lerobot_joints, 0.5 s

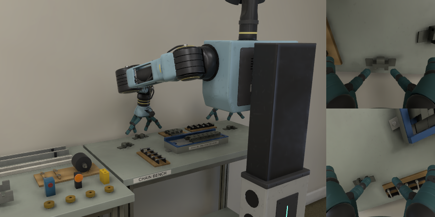R joints 63 63 -77 108 76 -83 -21, 444 -275 79, -1 1 -100, 42 91 1, 112, tips 19 -92 115, 19 92 115, -19 33 131, -19 -29 132. L joints 73 24 -90 68 -107 73 138, 579 132 41, 12 0 -99, -4 100 0, 112, tips 19 92 115, 19 -91 115, -19 -30 131, -19 30 132. Torso joints 768. Base. Camera -739 828 483, 83 -51 -22, -52 -85 1
{"right_j1.pos": 63.1, "right_j2.pos": 62.7, "right_j3.pos": -77.0, "right_j4.pos": 107.5, "right_j5.pos": 75.5, "right_j6.pos": -82.9, "right_j7.pos": -21.1, "right_grip.pos": 100, "right_thumb_x.pos": 18.6, "right_thumb_y.pos": -92.1, "right_thumb_z.pos": 115.2, "right_index_x.pos": 18.6, "right_index_y.pos": 91.8, "right_index_z.pos": 115.0, "right_middle_x.pos": -18.6, "right_middle_y.pos": 32.6, "right_middle_z.pos": 131.3, "right_ring_x.pos": -18.6, "right_ring_y.pos": -29.5, "right_ring_z.pos": 131.6, "left_j1.pos": 73.0, "left_j2.pos": 24.2, "left_j3.pos": -89.7, "left_j4.pos": 68.0, "left_j5.pos": -107.2, "left_j6.pos": 73.1, "left_j7.pos": 138.4, "left_grip.pos": 100, "left_thumb_x.pos": 18.6, "left_thumb_y.pos": 92.3, "left_thumb_z.pos": 114.7, "left_index_x.pos": 18.6, "left_index_y.pos": -91.2, "left_index_z.pos": 115.3, "left_middle_x.pos": -18.6, "left_middle_y.pos": -30.0, "left_middle_z.pos": 131.1, "left_ring_x.pos": -18.6, "left_ring_y.pos": 29.6, "left_ring_z.pos": 131.5, "t1.pos": 768.4, "forward.pos": 0.0, "left.pos": 0.0, "turn_left.pos": 0.0}

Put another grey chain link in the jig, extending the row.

{"right_j1.pos": 60.9, "right_j2.pos": 66.3, "right_j3.pos": -77.0, "right_j4.pos": 95.7, "right_j5.pos": 76.8, "right_j6.pos": -77.2, "right_j7.pos": -51.9, "right_grip.pos": 100, "right_thumb_x.pos": 18.6, "right_thumb_y.pos": -92.2, "right_thumb_z.pos": 114.7, "right_index_x.pos": 18.6, "right_index_y.pos": 91.8, "right_index_z.pos": 115.5, "right_middle_x.pos": -18.6, "right_middle_y.pos": 33.5, "right_middle_z.pos": 131.8, "right_ring_x.pos": -18.6, "right_ring_y.pos": -29.0, "right_ring_z.pos": 131.4, "left_j1.pos": 73.0, "left_j2.pos": 24.2, "left_j3.pos": -89.7, "left_j4.pos": 68.0, "left_j5.pos": -107.2, "left_j6.pos": 73.1, "left_j7.pos": 138.4, "left_grip.pos": 100, "left_thumb_x.pos": 18.6, "left_thumb_y.pos": 92.0, "left_thumb_z.pos": 114.7, "left_index_x.pos": 18.6, "left_index_y.pos": -91.4, "left_index_z.pos": 114.9, "left_middle_x.pos": -18.6, "left_middle_y.pos": -30.1, "left_middle_z.pos": 131.0, "left_ring_x.pos": -18.6, "left_ring_y.pos": 29.6, "left_ring_z.pos": 132.0, "t1.pos": 768.4, "forward.pos": 0.0, "left.pos": 0.0, "turn_left.pos": 0.0}
